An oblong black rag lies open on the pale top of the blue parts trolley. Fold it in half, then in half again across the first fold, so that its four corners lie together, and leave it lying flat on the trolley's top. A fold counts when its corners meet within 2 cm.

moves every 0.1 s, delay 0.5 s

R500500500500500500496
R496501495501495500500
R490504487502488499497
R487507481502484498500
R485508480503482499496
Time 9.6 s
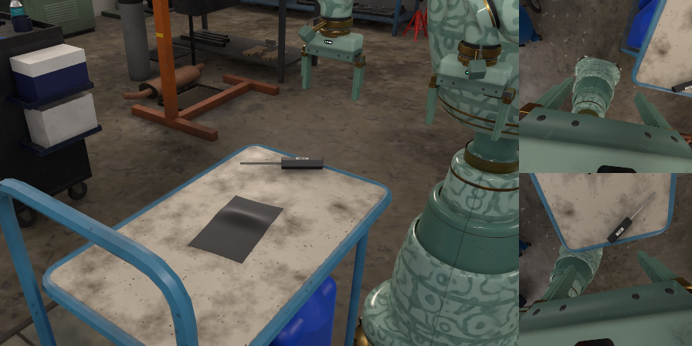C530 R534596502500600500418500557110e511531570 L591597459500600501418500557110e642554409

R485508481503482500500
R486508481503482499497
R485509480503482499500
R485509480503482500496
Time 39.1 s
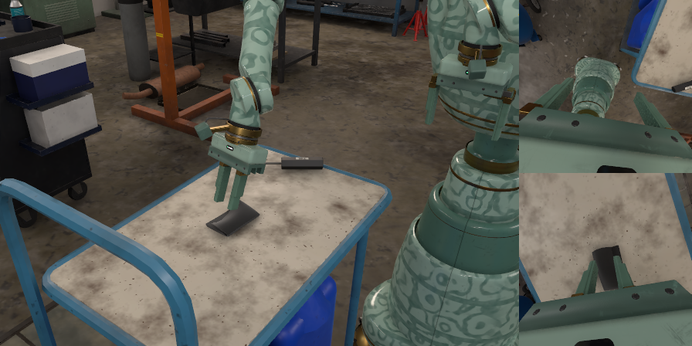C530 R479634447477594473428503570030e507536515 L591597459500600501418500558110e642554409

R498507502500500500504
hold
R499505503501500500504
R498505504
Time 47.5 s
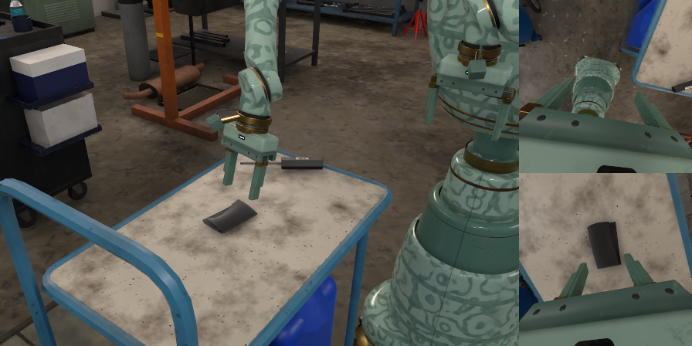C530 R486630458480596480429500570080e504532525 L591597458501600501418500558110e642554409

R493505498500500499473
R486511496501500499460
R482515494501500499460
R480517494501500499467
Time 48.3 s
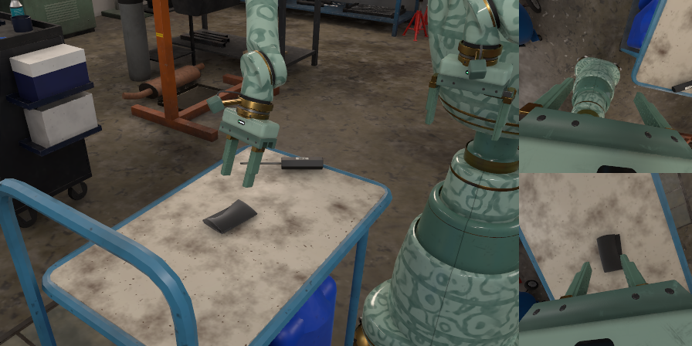C530 R483623453476594476429500570040e503529525 L591597459500600501418500558110e642554409

R491517498
R495512500
R497508501
R498506501
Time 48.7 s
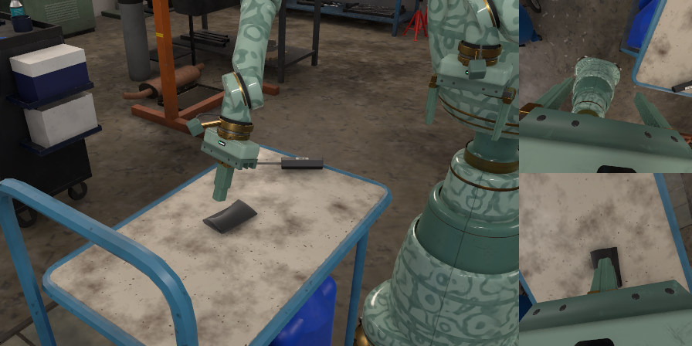C530 R474633450477595477429500570000e507537517 L591597458500600501418500558110e642554409

R499503500
hold
hold
hold
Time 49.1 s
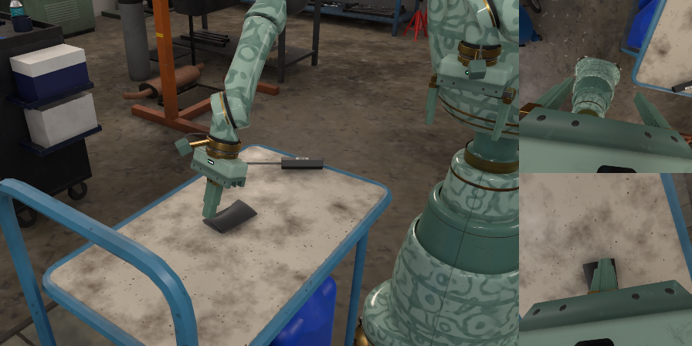C530 R470641449477595477429500570000e511545512 L591597458500600501418500558110e642554409

R500492501
R501485501500500500510e492485504
R503483500
R507485501500500500533
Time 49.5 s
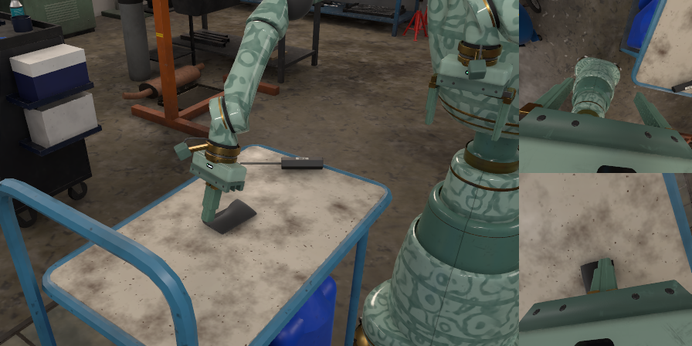C530 R469643449477594477429500570000e512547511 L591597458500600501418500558110e642554409

R511484502
R516482504500500500525
R521478505
R524475507500500500522
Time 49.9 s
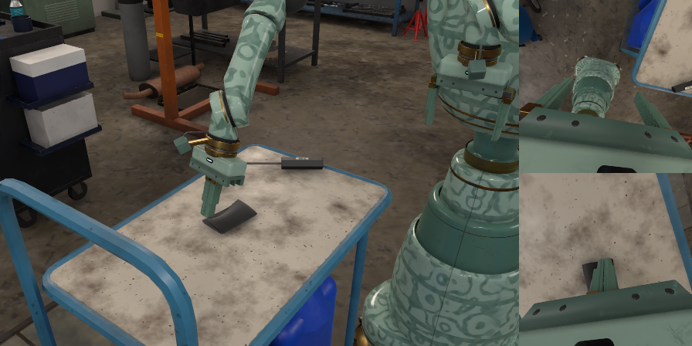C530 R469639449477594476429500570010e510543512 L591597458500600501418500558110e642554409

R527473509499500501500
R528475510498500501500
R519484506
R507495502500500500500
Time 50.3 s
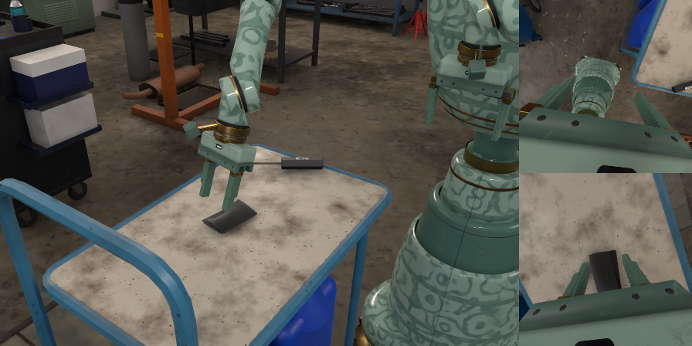C530 R475632450477594476429500570058e507536517 L591597458501600501418500558110e642554409

hold
R500500500
hold
hold
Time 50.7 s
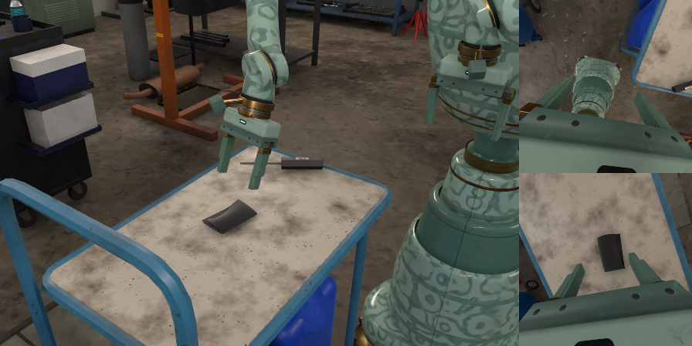C530 R486621454475593474429500570080e503528526 L591597459500600501418500558110e642554409

hold
hold
hold
hold
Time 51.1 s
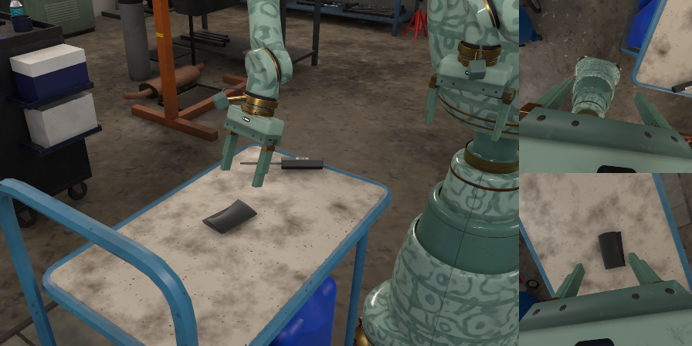C530 R486621454475593475429500570080e503527527 L591597458501600501418500558110e642554409

hold
hold
hold
hold
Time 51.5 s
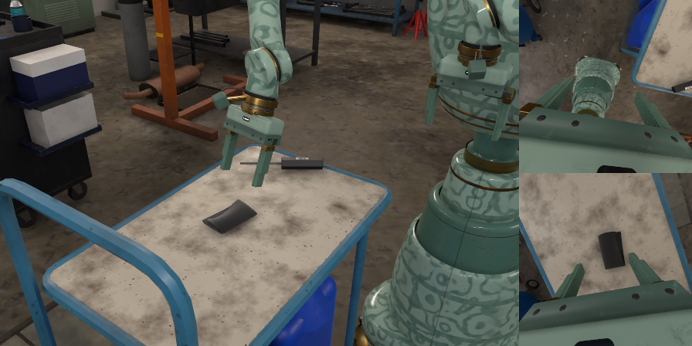C530 R486621454475594475429500570080e503527527 L591597458500600501418500558110e642554409

hold
hold
hold
hold
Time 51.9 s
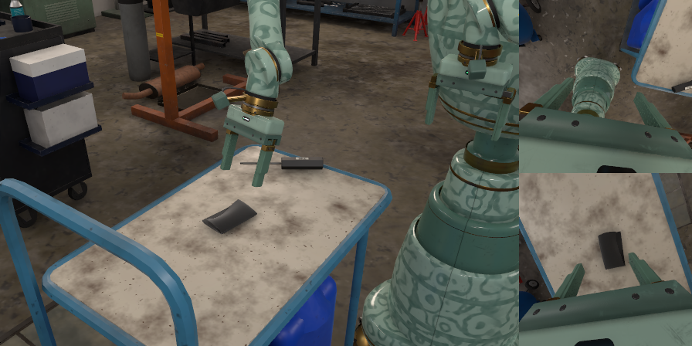C530 R486621454475594475429500570080e503527527 L591597458500600501418500558110e642554409

done
